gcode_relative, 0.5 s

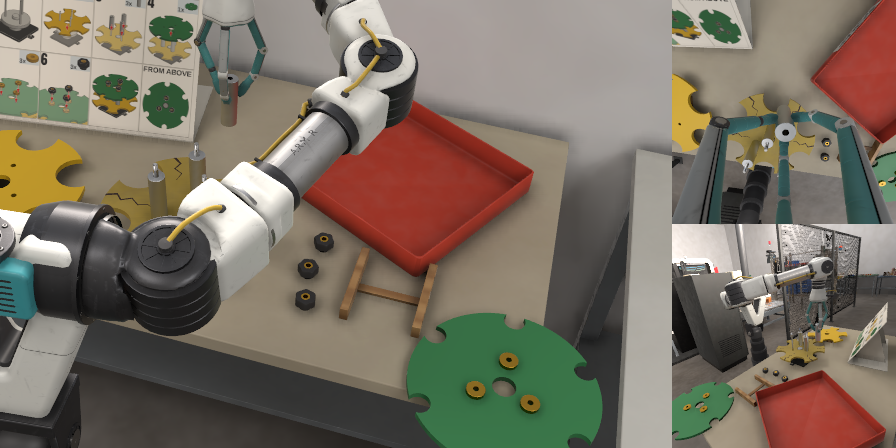R 614 -137 232, -2 1 -100, -44 -90 0, 21, tips 0 -16 198, 16 9 199, -14 8 198. Base. Camera -632 -439 1140, 73 6 -68, 14 -99 7

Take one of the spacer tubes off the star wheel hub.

G91 G1 X48.9 Y-0.6 Z-118.9 A0.1 B-0.4 C6.6 S6.3
